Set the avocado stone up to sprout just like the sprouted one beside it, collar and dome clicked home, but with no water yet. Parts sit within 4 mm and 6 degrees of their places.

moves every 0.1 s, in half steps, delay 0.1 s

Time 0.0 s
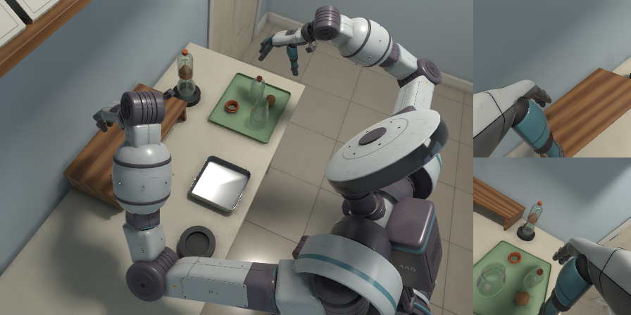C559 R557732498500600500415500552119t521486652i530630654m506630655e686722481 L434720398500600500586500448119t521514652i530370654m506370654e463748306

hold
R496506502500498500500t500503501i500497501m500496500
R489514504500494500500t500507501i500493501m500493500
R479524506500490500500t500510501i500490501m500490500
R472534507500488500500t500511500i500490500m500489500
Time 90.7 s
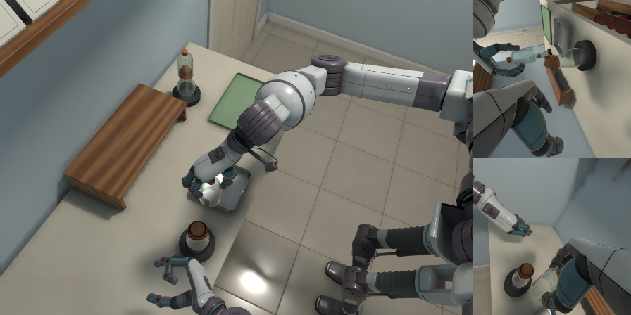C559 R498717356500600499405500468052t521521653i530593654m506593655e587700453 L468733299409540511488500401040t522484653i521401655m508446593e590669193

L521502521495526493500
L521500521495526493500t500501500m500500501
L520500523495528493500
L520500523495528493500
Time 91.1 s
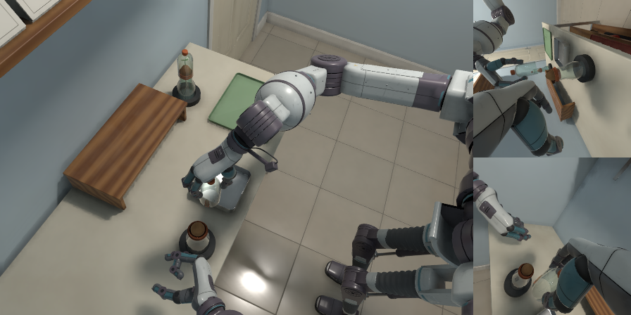C559 R498717356500600499405500468052t521521653i530593654m506593655e587700452 L473734304414544526469497405038t521482653i521402655m508446593e588668194

L520502523495528493500
L518504522495526493500
L520502523495526493500
Rt503530493 L519500524495526493500
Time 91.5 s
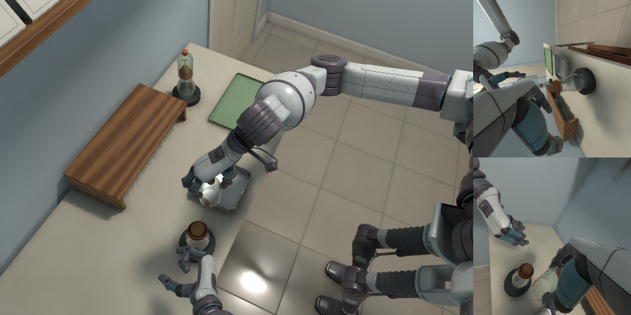C559 R498718356500600500405500468052t521521653i530593654m506593655e587700452 L478734309423549541451496413038t522482653i521402655m508446593e584666196

L519500524495528493500
L517500523495528493500
L517500523495526493500
L519500524495526493500
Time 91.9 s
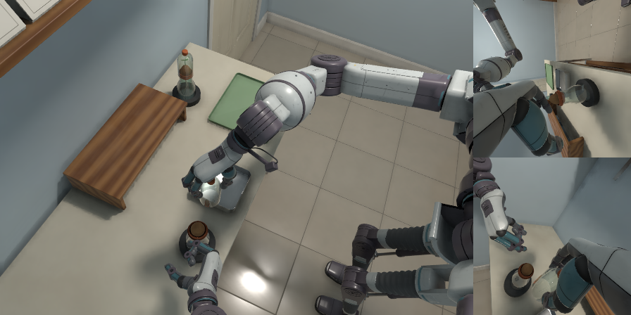C559 R498717356500600500405500468052t521521653i530593654m506593655e587700452 L483734314435554554435496425038t522482653i521402655m508446593e579665199

L519502524495528493500
L520502523495528493500
L517502523495526493500e468498525
L519502524495526493500
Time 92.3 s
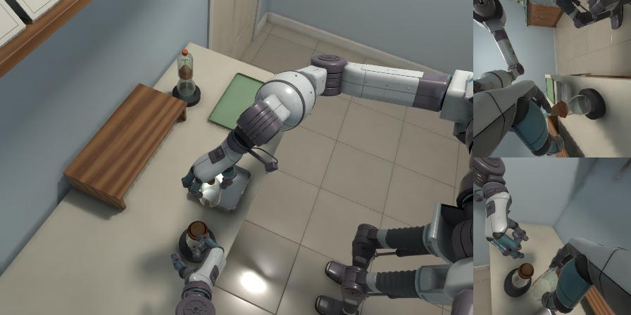C559 R498717356500600500405500468052t521521653i530593654m506593655e587700452 L488735320450558564419497441038t522482653i521402655m508446593e572663204

L519504524494526492500
L517500526495526493500
L514500523495524493500
L513502519497520495500
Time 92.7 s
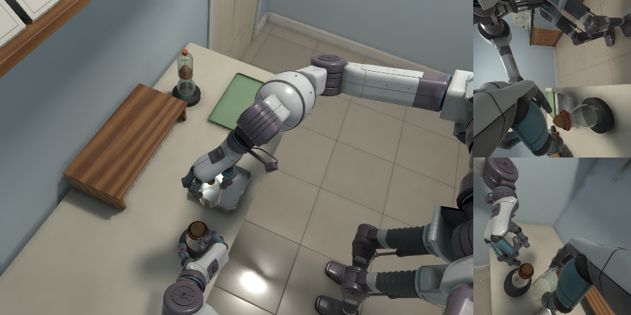C559 R498718356500600500405500468052t521521653i530593654m506593655e587700452 L492735325464562570411499455038t522482653i521402655m508446593e564663210

L509502514497514497500
L508502509499510499500
L504500504499506499500
L501500501
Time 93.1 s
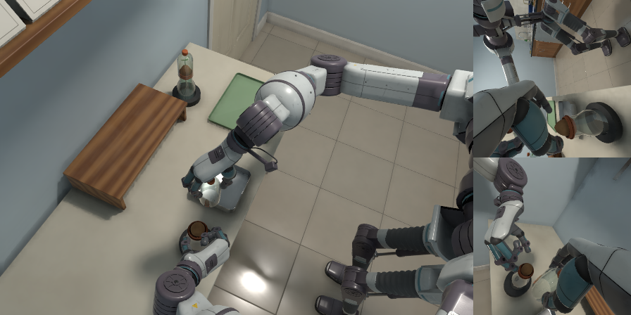C559 R498718356500600500405500468052t521521653i530593654m506593655e587700452 L494736328472564572407500464038t522482653i521402655m508446593e561662212

hold
hold
L500504503
L499508507
L495512512
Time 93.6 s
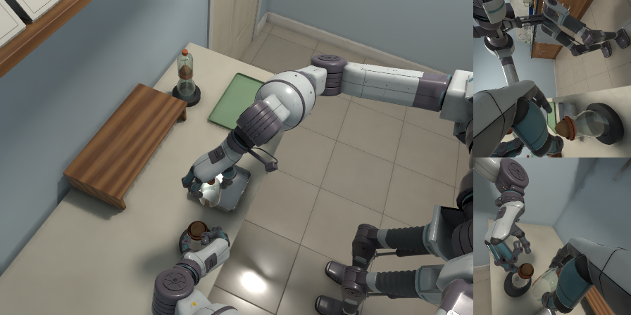C559 R498717356500600500405500468052t521521653i530593654m506593655e587700452 L494736328473564572407500465038t522482653i521402655m508446593e560662213

L494514516
L493520520
L490522523
L491522522
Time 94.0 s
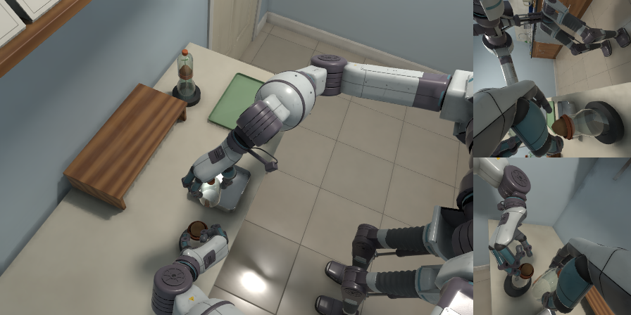C559 R498717356500600500405500468052t521521653i530593654m506593655e587700452 L493740332473564572407500464038t522482653i521402655m508446593e556663217

L494518519
L497514513
L498508509
L499504504
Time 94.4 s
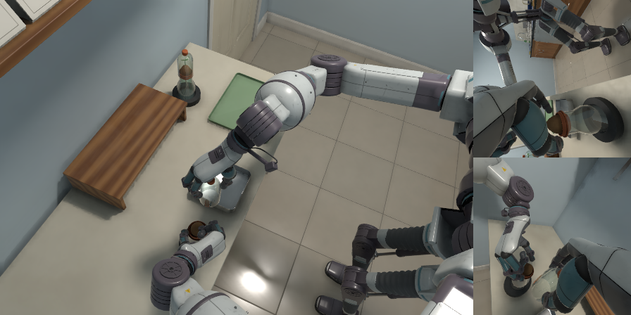C559 R498718356500600500405500468052t521521653i530593654m506593655e587700452 L492743335473565572406500465038t522482653i521402655m508446593e554664219

Rt503531493
hold
hold
Lt500496500i500503500
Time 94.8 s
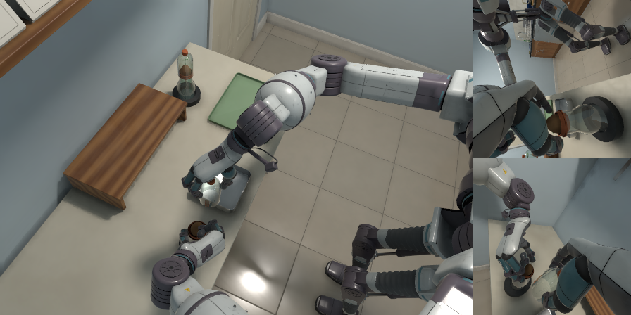C559 R498717356500600499405500468052t522521653i530593654m506593655e587700452 L492744336473564572407500464038t522482653i521402655m508446593e554664219

Lt500495500i500505500
Lt500495500
Lt500496500i500505500
Lt500496500i501505500
Li501505500
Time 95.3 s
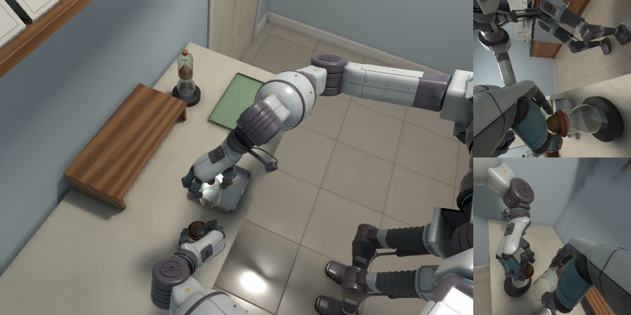C559 R498718356500600499405500468052t522521653i530593654m506593655e587700452 L492744336473564572407500464029t521476653i522408655m508446593e554664219

Lt500496500i501505500
Lt500496500i500505500
Lt500496500i500504500
Lt500496500i500504500
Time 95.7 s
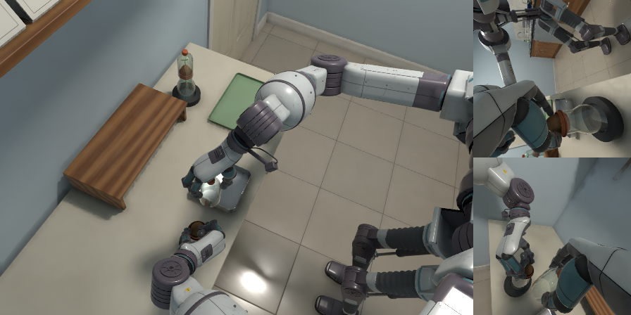C559 R498718356500600499405500468052t522521653i530593654m506593655e587700452 L492744336473564572407500464022t522472653i523414655m508446593e554664219

Lt500496500i500504500
Lt499500500i500505500
Lt500498499i500502499
Lt501493498i501506498m500500497
Lt501488497i501509497m500501496
